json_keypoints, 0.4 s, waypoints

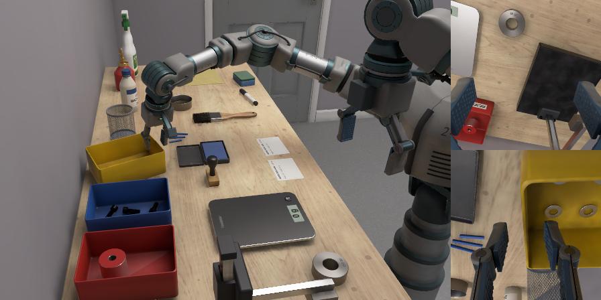R 616 -447 68, 3 -30 -95, 99 10 0, 38. L 432 134 301, 0 0 -100, 0 100 0, 96. Base. Camera 869 533 637, -37 -77 -51, -90 43 1
{"right": {"points": [612.7, -410.5, 182.1, 587.3, -449.6, 67.8, 644.8, -443.7, 67.6]}, "left": {"points": [432.7, 133.7, 421.4, 432.5, 191.8, 301.5, 432.5, 75.8, 301.4]}, "base": [0.0, 0.0, 0.000]}

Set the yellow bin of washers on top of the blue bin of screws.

{"right": {"points": [613.4, -418.7, 156.9, 593.7, -457.3, 42.6, 640.2, -452.5, 42.5]}, "left": {"points": [432.3, 134.6, 421.5, 432.2, 192.6, 301.5, 432.3, 76.6, 301.5]}, "base": [0.0, -0.3, 0.000]}
